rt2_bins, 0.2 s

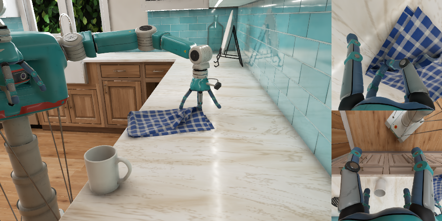R 419 1 233, 0 0 -100, 0 100 0, 126, tips 0 -73 123, 72 0 123, 0 72 123, -72 0 123. L 450 630 50, -1 0 -100, 78 -63 0, 0, tips 0 8 121, 81 0 120, 0 -4 119, -75 0 122. Camera 1141 -23 401, -77 53 -36, 58 81 -3

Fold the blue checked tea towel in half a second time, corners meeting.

0 128 128 128 128 128 128 0 128 128 128 128 128 128 128 128 128 128 128 128 129 134 133 128 128 139 255 128 128 128 128 128 128 128 128 128 128 128 128
